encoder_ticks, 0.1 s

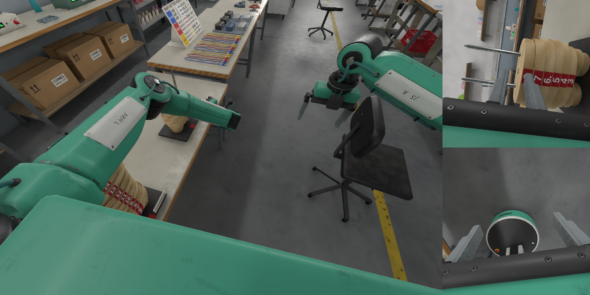R joints 82 41 -75 98 -94 101 -120, 611 -212 1053, 0 1 -100, -9 -100 -1, 110. L joints 82 9 -130 61 -147 109 43, 751 282 928, 39 92 -2, -1 -1 -100, 26. Torso joints 673. Base. Camera 130 14 1455, 59 13 -80, 22 -98 0
2986,2516,1198,3159,975,3193,685,110,2985,2154,570,2746,376,3291,2534,26,673,0,0,2048

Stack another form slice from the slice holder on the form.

2986,2516,1198,3159,975,3193,686,110,3033,2215,601,2874,411,3315,2540,26,673,0,0,2048
